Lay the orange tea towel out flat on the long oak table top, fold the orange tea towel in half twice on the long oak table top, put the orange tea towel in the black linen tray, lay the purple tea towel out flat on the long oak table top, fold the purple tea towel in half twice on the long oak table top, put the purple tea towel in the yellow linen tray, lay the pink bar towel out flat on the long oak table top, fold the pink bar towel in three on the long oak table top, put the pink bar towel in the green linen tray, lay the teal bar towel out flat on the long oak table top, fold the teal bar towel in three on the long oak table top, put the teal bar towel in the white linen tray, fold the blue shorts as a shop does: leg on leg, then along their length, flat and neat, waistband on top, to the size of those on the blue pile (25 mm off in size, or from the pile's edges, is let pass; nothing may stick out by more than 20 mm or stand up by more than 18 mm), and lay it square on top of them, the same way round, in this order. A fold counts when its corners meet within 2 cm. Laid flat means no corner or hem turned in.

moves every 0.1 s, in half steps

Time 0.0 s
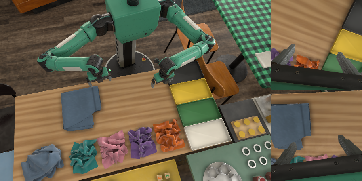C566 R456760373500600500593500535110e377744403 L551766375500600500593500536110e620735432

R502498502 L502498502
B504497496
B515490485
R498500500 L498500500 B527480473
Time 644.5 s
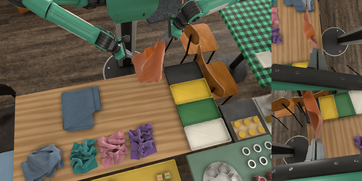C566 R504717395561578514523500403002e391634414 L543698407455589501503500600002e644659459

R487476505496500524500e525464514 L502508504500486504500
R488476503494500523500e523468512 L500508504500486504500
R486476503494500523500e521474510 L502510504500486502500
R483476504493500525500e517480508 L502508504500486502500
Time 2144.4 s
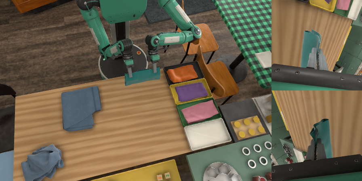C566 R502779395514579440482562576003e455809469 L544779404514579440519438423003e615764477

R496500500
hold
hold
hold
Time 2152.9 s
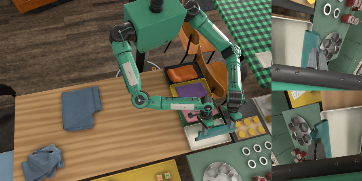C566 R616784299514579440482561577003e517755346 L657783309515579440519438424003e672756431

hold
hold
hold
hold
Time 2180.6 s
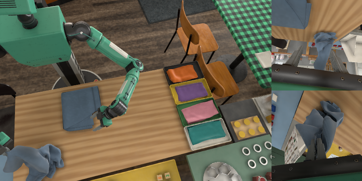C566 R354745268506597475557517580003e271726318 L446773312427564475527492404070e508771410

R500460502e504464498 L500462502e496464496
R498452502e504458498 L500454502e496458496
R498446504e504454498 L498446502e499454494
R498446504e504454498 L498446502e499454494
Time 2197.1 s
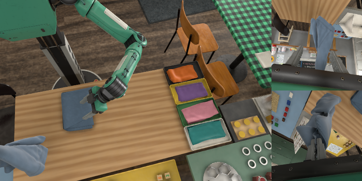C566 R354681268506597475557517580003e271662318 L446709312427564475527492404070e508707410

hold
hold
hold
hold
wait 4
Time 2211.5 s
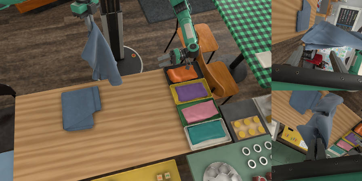C566 R458663391506597475556517581003e365635410 L546745402406526477475403493070e590734508

hold
hold
hold
hold
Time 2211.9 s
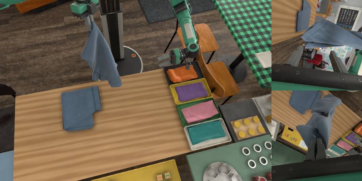C566 R458663391506597475556517581003e365635410 L546745402406526477475403493070e590734508

hold
hold
hold
hold
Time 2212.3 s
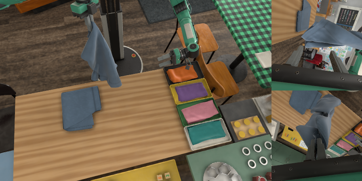C566 R458663391506597475556517581003e365635410 L546745402406526477475403493070e590734508

hold
hold
hold
hold
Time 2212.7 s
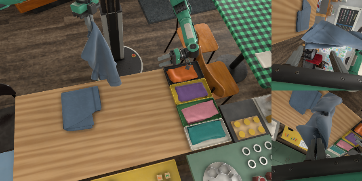C566 R458663391506597475556517581003e365635410 L546745402406526477475403493070e590734508

hold
hold
hold
hold
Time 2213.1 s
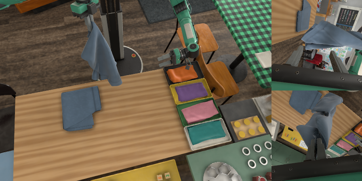C566 R458663391506597475556517581003e365635410 L546745402406526477475403493070e590734508

hold
hold
hold
hold
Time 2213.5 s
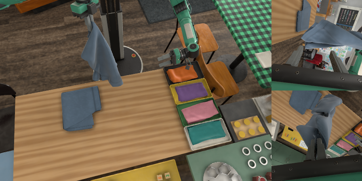C566 R458663391506597475556517581003e365635410 L546745402406526477475403493070e590734508

hold
hold
hold
hold
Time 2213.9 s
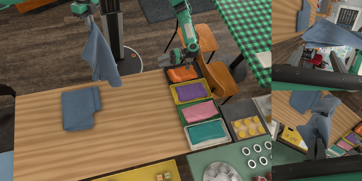C566 R458663391506597475556517581003e365635410 L546745402406526477475403493070e590734508

hold
hold
hold
hold
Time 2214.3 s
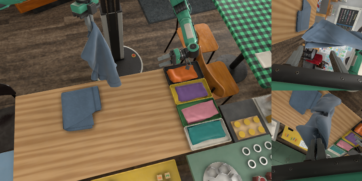C566 R458663391506597475556517581003e365635410 L546745402406526477475403493070e590734508

hold
hold
hold
hold
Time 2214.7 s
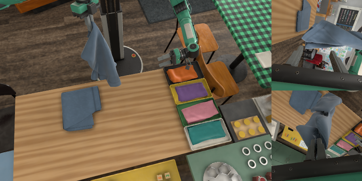C566 R458663391506597475556517581003e365635410 L546745402406526477475403493070e590734508

hold
hold
hold
hold
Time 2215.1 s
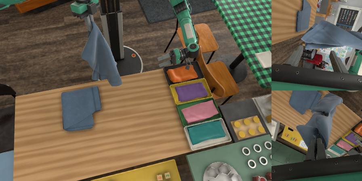C566 R458663391506597475556517581003e365635410 L546745402406526477475403493070e590734508

hold
hold
hold
hold
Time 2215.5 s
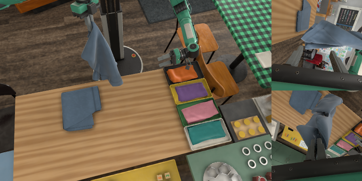C566 R458663391506597475556517581003e365635410 L546745402406526477475403493070e590734508

hold
hold
hold
hold
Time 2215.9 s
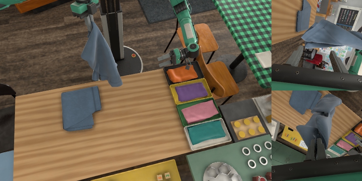C566 R458663391506597475556517581003e365635410 L546745402406526477475403493070e590734508

hold
hold
hold
hold
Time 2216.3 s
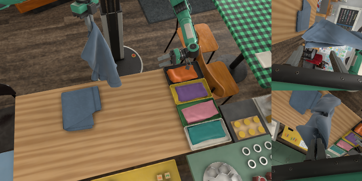C566 R458663391506597475556517581003e365635410 L546745402406526477475403493070e590734508

hold
hold
R498496504500492502500
R498496504498482504500
R500498504497478506500
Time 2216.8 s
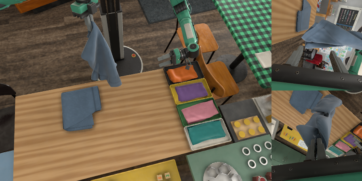C566 R458663391506597475551519584003e365635410 L546745402406526477475403493070e590734508

R500498504497478506500
R500496502497480506500
R500496502497480506500
R500496504499478506500
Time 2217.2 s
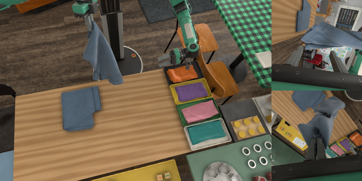C566 R458663391506596474536522591003e366635410 L546745402406526477475403493070e590734508

R500496504500478504500
R498496504498478504500
R498496502497478506500
R498496502497478506500
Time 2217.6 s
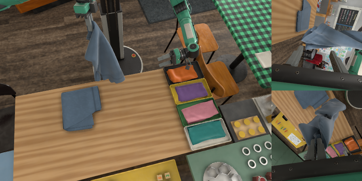C566 R458663391506596474520524595003e366636410 L546745402406526477475403493070e590734508

R500498504499478506500
R500498504499480506500
R500496502497480506500
R500496502498478504500
